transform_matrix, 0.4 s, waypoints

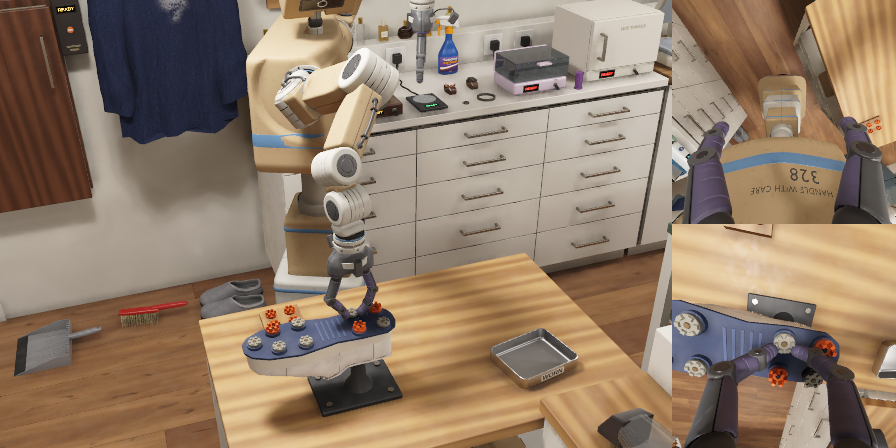R 183 -670 985, 1 -1 -100, 85 53 0, 15, tips 0 -15 144, 0 16 146. L 283 -29 1268, 0 0 -100, 0 -100 0, 126, tips 0 75 146, 0 -74 147. Base. Camera 361 -1873 1880, -14 86 -50, 99 14 -4
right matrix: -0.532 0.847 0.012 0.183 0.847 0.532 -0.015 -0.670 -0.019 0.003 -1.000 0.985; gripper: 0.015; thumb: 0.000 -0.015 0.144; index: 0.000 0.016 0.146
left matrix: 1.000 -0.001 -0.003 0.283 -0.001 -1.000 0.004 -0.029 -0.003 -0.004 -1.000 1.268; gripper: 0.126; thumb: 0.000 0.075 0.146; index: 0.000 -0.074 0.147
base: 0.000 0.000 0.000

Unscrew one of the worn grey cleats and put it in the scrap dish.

right matrix: -0.555 0.832 0.004 0.179 0.832 0.555 0.000 -0.663 -0.002 0.003 -1.000 0.983; gripper: 0.000; thumb: 0.000 0.011 0.130; index: 0.000 -0.025 0.120
left matrix: 1.000 0.000 -0.001 0.282 0.000 -1.000 0.002 -0.027 -0.001 -0.002 -1.000 1.268
